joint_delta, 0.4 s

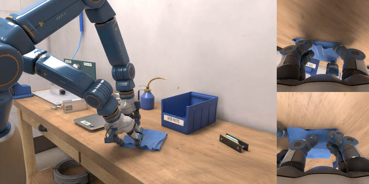R joints 22 39 -22 104 -19 22 -6, 384 -477 47, 2 -12 -99, 96 -27 5, 18, tips 0 -21 116, 15 20 118, -15 20 118. L joints -52 101 41 54 86 -47 -170, 271 -475 33, 32 -39 -86, 34 90 -28, 45, tips 0 35 116, 15 -33 117, -15 -33 117. Torso joints 282. Camera -481 -541 385, 97 4 -23, 4 -100 0

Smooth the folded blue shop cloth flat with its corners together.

R539500515449576563550487t500508496i500494497m500493497 L501503499499499504500505t500505501i500500500m500500500
